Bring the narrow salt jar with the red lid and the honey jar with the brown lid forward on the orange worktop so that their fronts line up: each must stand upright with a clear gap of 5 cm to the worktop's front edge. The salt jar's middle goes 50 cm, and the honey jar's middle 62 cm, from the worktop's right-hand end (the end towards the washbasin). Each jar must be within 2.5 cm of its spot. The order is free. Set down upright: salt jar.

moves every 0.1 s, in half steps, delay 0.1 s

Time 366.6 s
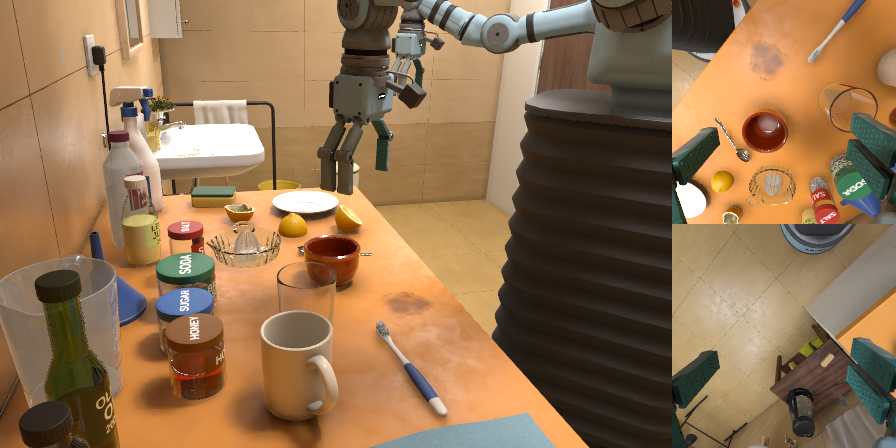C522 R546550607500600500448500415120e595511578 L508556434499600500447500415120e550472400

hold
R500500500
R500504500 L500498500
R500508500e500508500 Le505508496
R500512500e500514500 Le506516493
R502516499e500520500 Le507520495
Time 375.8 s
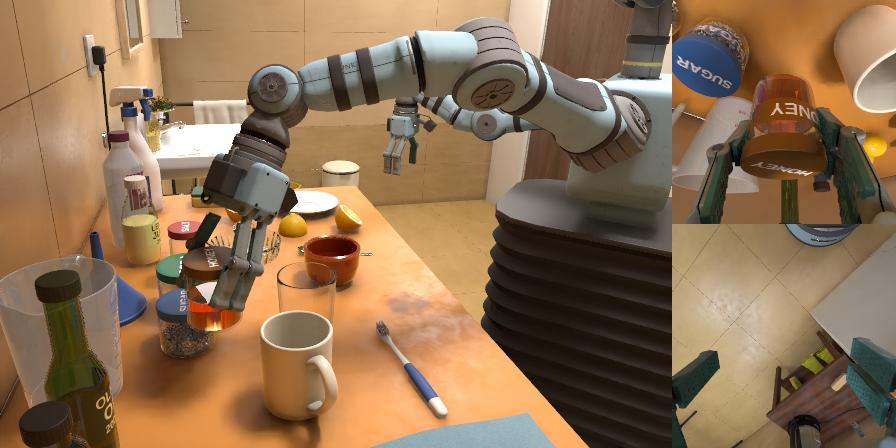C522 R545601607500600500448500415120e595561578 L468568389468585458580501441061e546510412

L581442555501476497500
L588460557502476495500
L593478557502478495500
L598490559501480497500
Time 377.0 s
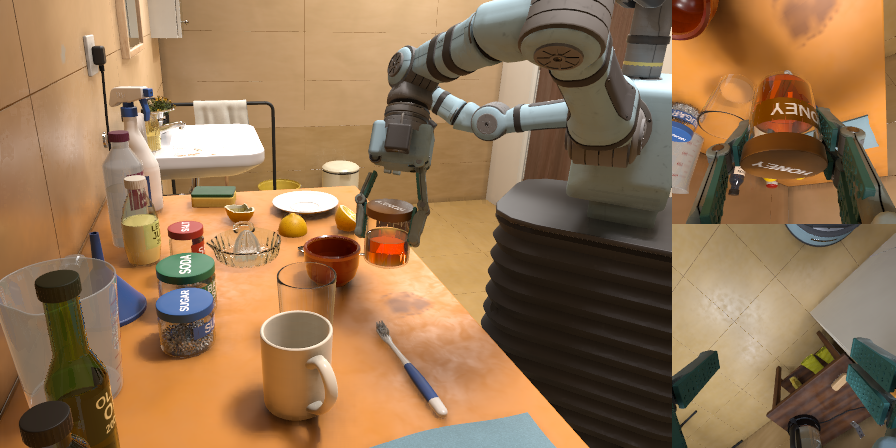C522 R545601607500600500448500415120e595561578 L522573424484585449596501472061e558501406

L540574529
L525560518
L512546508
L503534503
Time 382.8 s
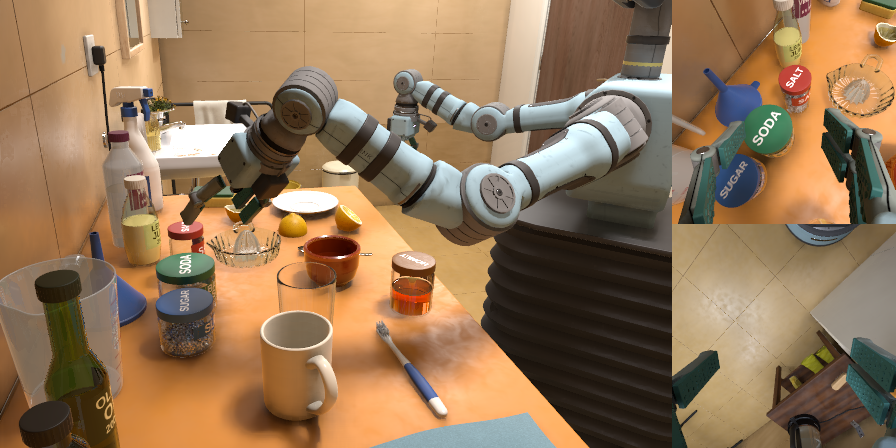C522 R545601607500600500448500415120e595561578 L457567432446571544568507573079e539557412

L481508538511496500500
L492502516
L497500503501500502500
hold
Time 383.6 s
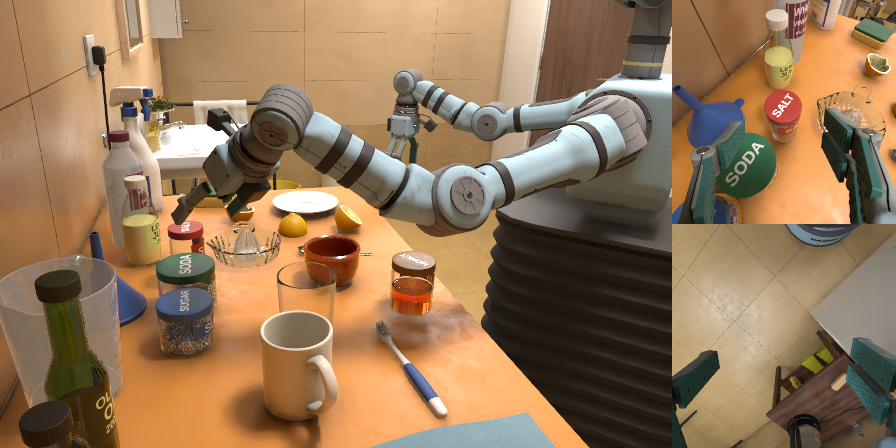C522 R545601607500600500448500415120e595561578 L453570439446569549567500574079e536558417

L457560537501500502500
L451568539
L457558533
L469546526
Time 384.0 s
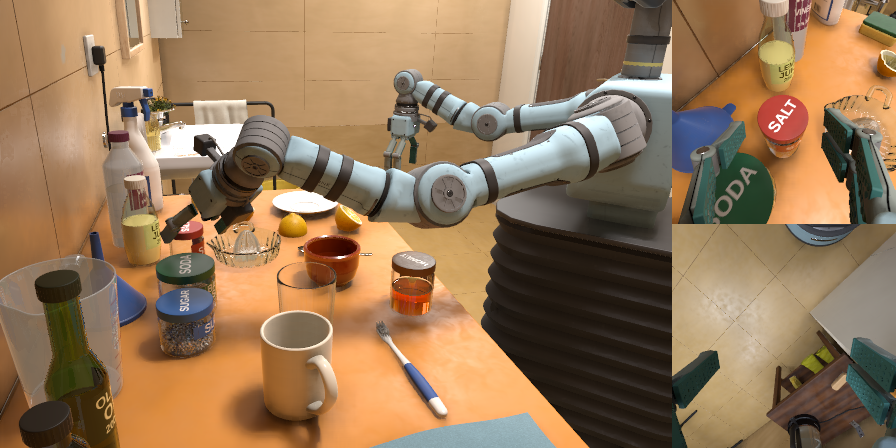C522 R545601607500600500448500415120e595561578 L444583447447568551568499573079e531557428

L480530515
L487520510
L492510506
hold
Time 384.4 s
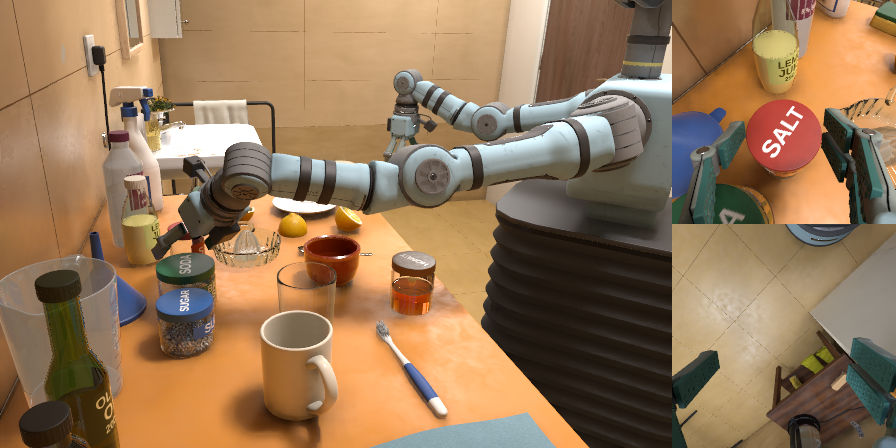C522 R546601607500600500448500415120e595561578 L440589450446568550568500573079e529553433

hold
L500500500500500500460
L500500500500500500460
L500498500500500500460
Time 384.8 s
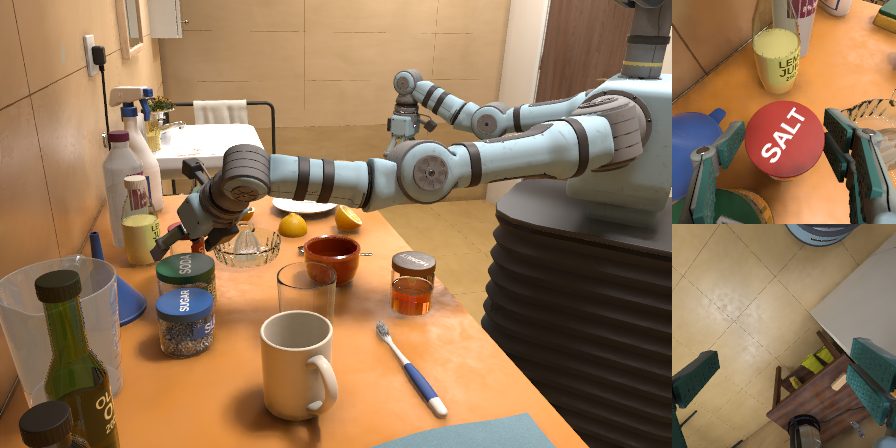C522 R546601607500600500448500415120e595561578 L440589450446568550568500574077e529552433

L500498500500500500462
hold
hold
L502498499
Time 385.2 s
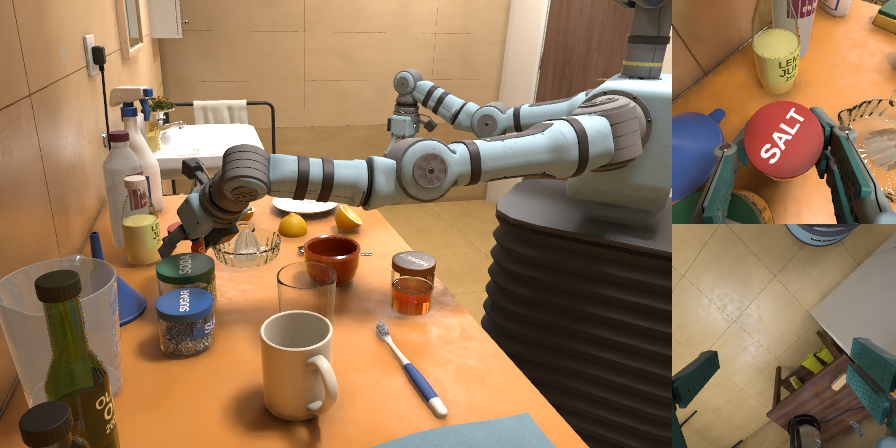C522 R545601607500600500448500415120e595561578 L440589450446568550568500574051e529552433

L502488499
L502476499
L502462499
L502452499
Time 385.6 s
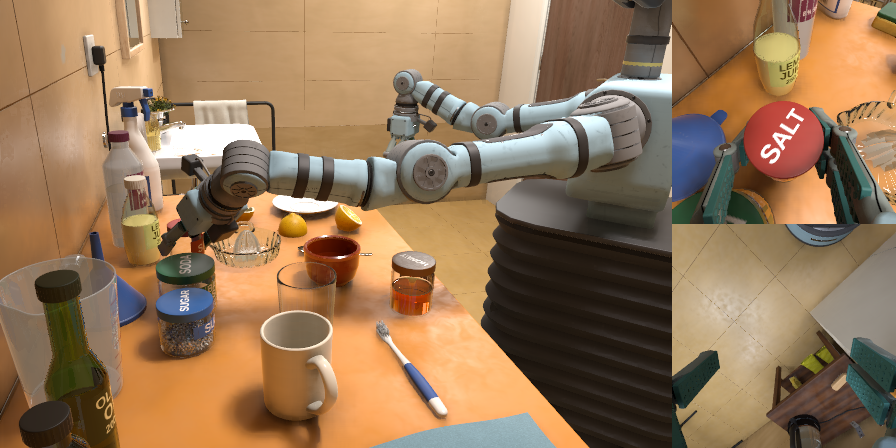C522 R545601607500600500448500415120e595561578 L440586450446568550568500574051e529551433

L503464501
L503484501
hold
hold
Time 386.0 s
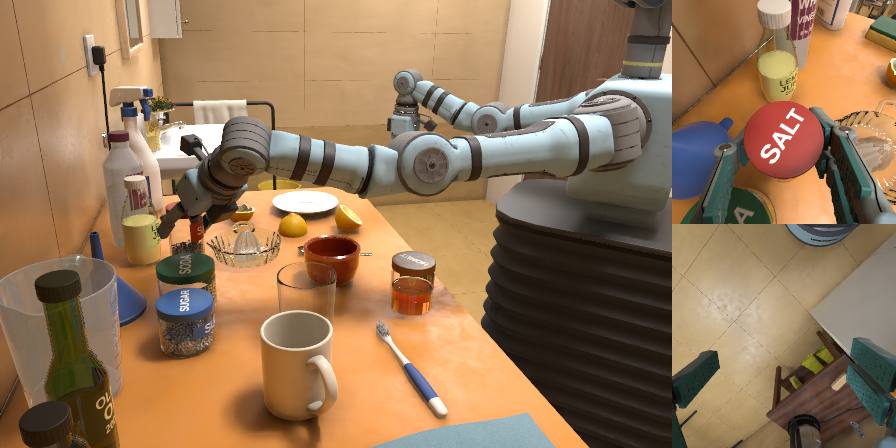C522 R545601607500600500448500415120e595561578 L440580450446568550568500574051e529550433

hold
hold
L519478503500508500500
L537458506500518500500
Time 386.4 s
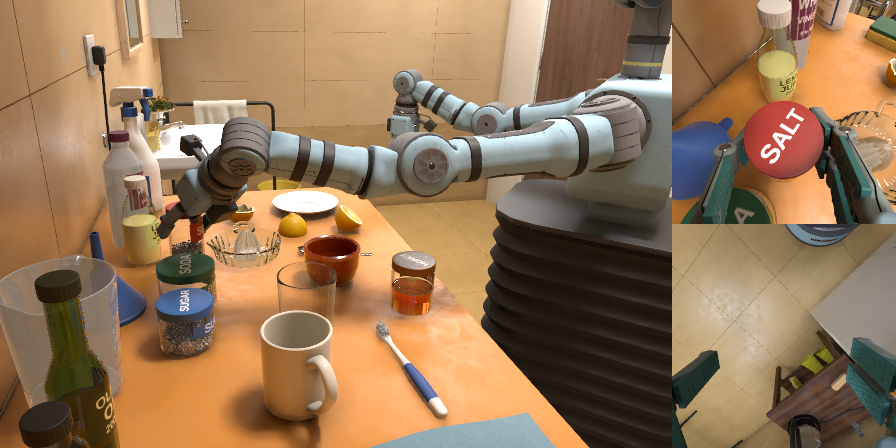C522 R545601607500600500448500415120e595561578 L441579450447568551569500572051e529551432

L557442513500528500500
L576432521502536499500
L587434523502540499500
L592442525502540499500
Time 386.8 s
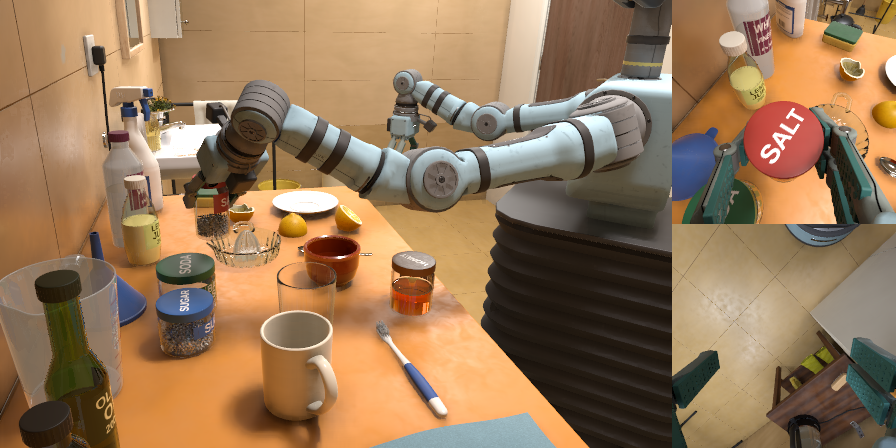C522 R545601607500600500448500415120e595561578 L455566453459568560583501556051e532554425

L596452528501540497500
L596460530501542497500
L598470533503542497500
L599480535503542497500
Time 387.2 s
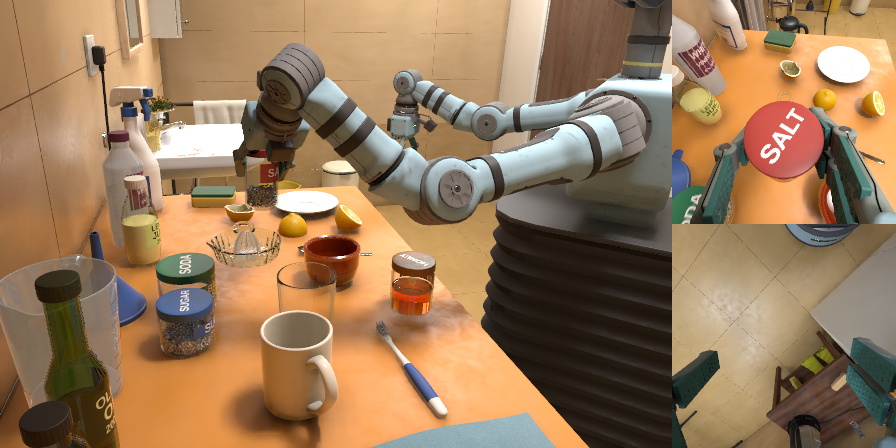C522 R545601607500600500448500415120e595561578 L476557460477568569595501531051e535556419

L602490534501542497500
L601500530501540497500
L599512526501542497500
L596522519500542496500
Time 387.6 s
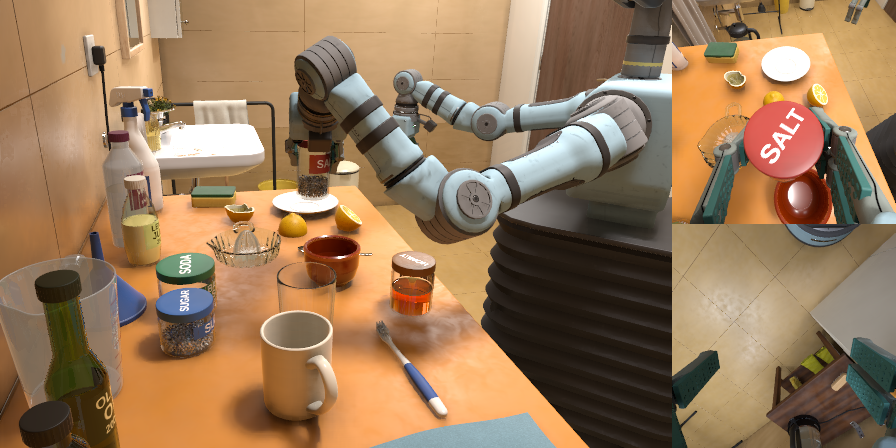C522 R546601607500600499448500415120e595561578 L497557466496568573600502503051e540559411

L593532511500542496500
L586540504501540497500
L577550492501540497500
L568560481501540497500
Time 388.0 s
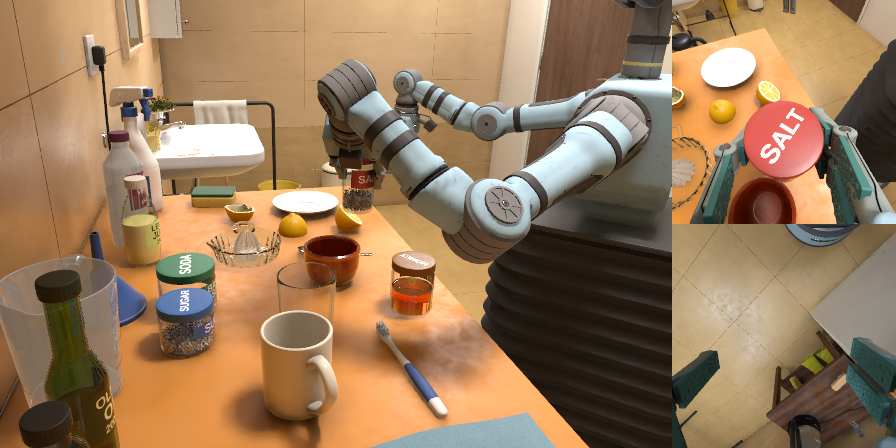C522 R546601607500600499448499415120e595561578 L515566467518568571597501474051e548559401

L553568472499536498500
L543574467497532499500
L529568471497526499500
L517556478497518499500
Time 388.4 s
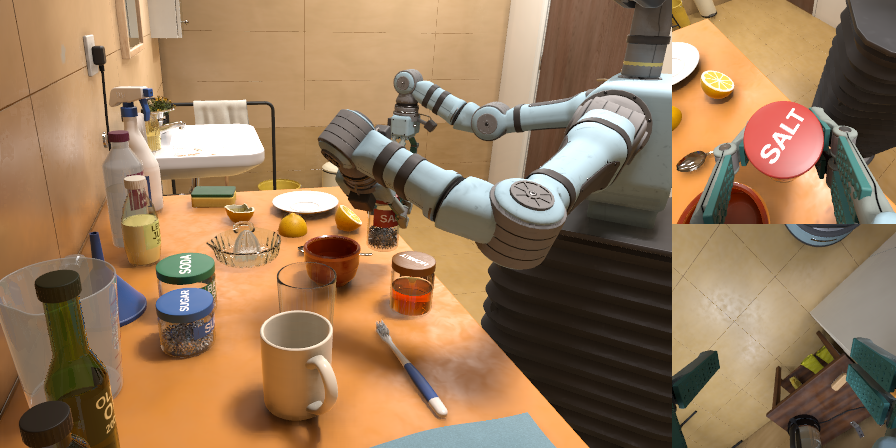C522 R546601607500600500448500415120e595561578 L523581462535567566588500453051e553558396

L510542487
L505530496
L504520498
L502512499
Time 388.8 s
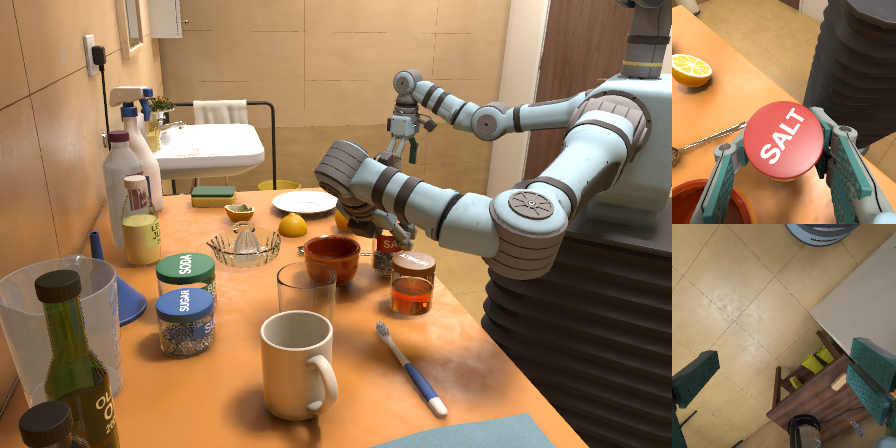C522 R545601607500600500448500415120e595561578 L524589460537567564586500449051e554560395

hold
L500502500
hold
hold
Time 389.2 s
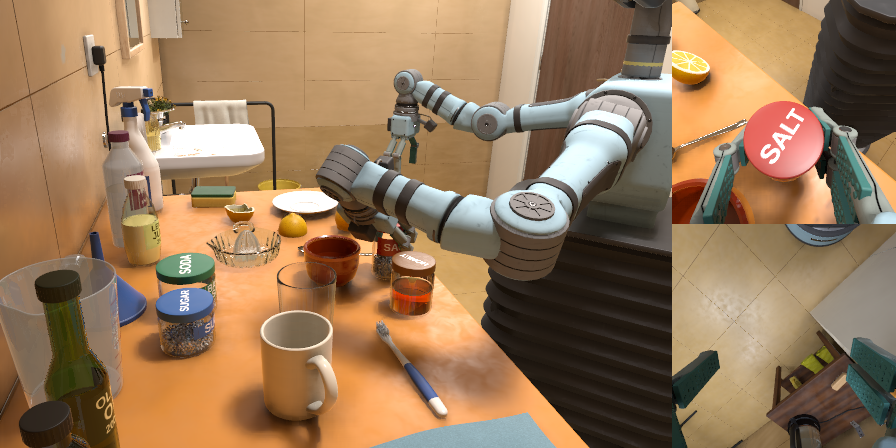C522 R546601607500600500448500415120e595561578 L524589460537568564586500450051e554560395

L500500500
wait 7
L500500500500500500520
hold
hold
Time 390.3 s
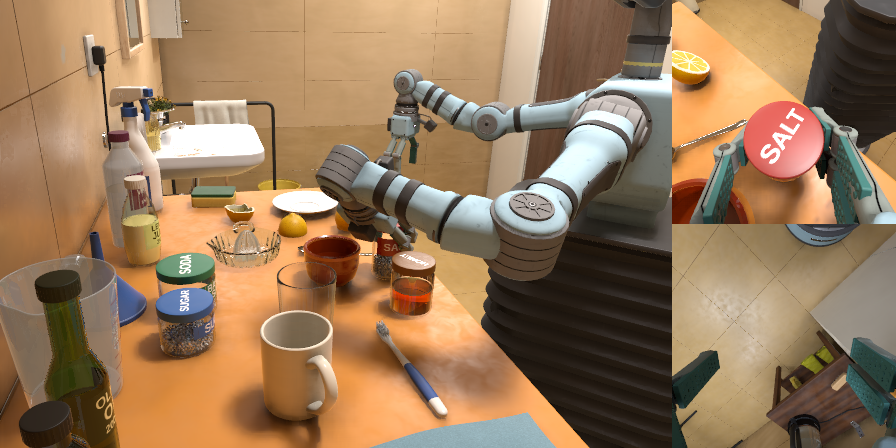C522 R546601607500600500448500415120e595561578 L524589460537568563586500450063e554561395

hold
L500496500
L501484497
L501468497
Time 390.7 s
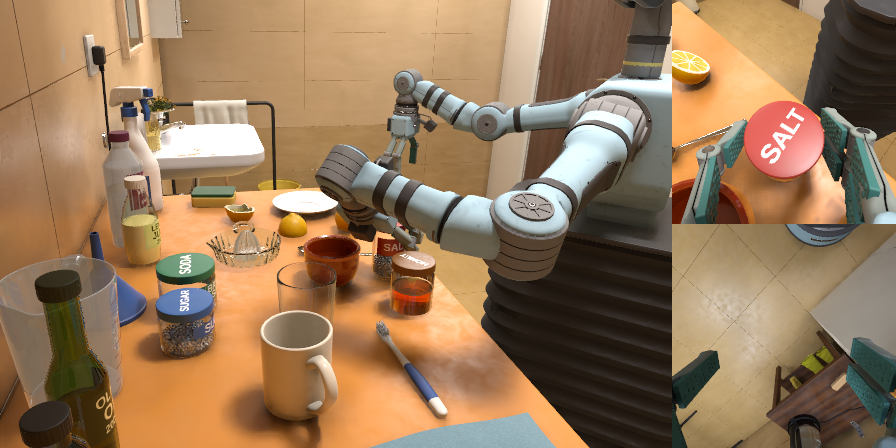C522 R546601607500600500448500415120e595561578 L524589460537568563586500450073e554560395

L498450496
L498436496501500502540
L498424494500500500540
L497422493500500500540
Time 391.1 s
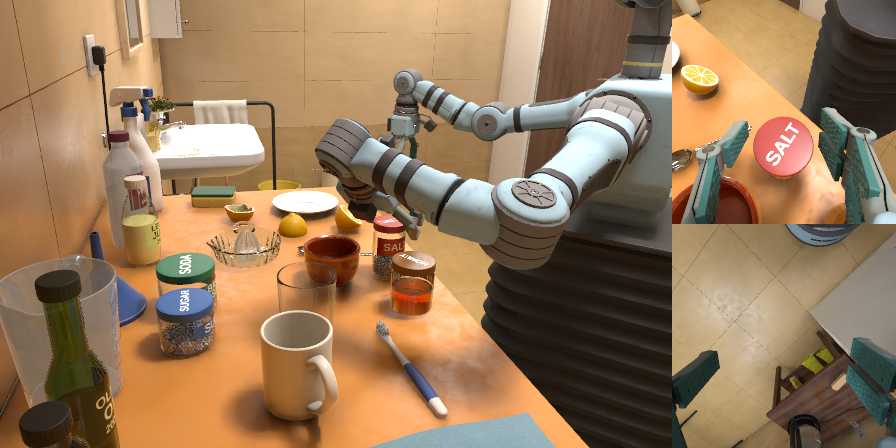C522 R546601607500600500448500415120e595561578 L524577459536568563587500450076e552555396

L496434495502502499538
L498454496
L500478500
hold
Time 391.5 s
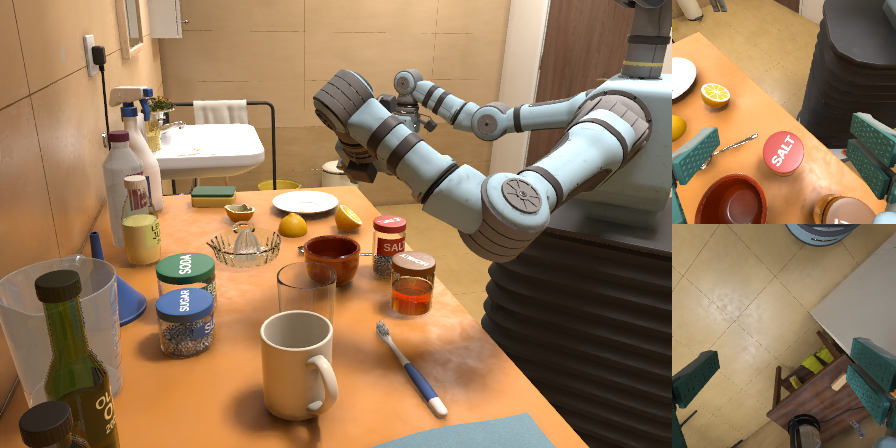C522 R545601607500600500448500415120e595561578 L523564458537568563586500449120e548557400

hold
hold
L500498500
hold
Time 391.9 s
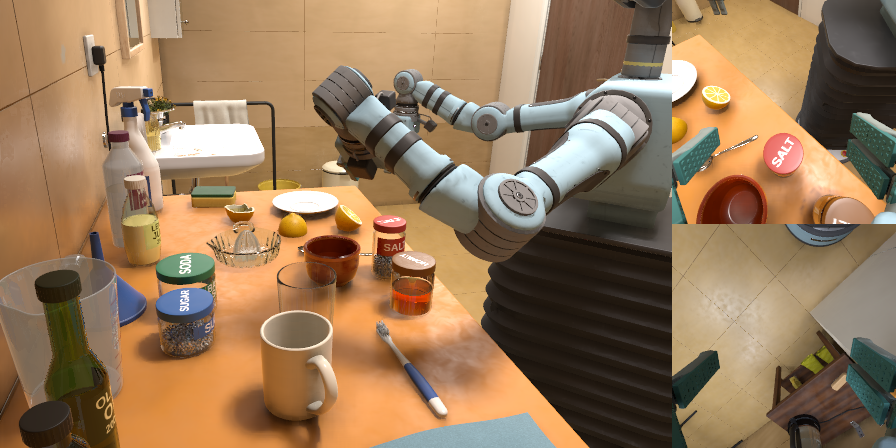C522 R546601607500600500448500415120e595561578 L523564458537568563586500449120e548557400

hold
hold
hold
hold
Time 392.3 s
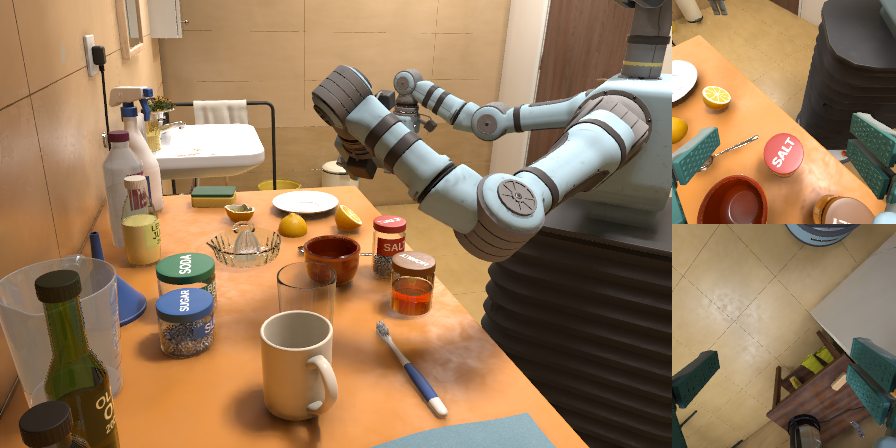C522 R546601607500600500448500415120e595561578 L523564458537568563586500449120e548557400

hold
hold
hold
hold
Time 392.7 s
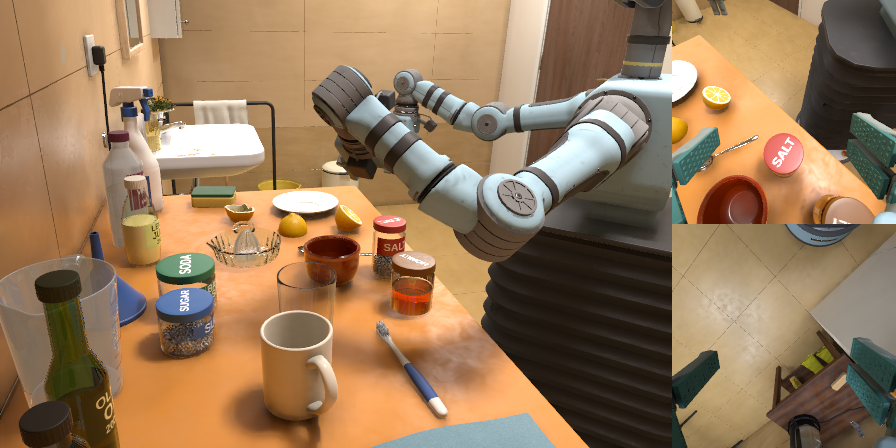C522 R546601607500600500448500415120e595561578 L523564458537568563586500449120e548557400

done
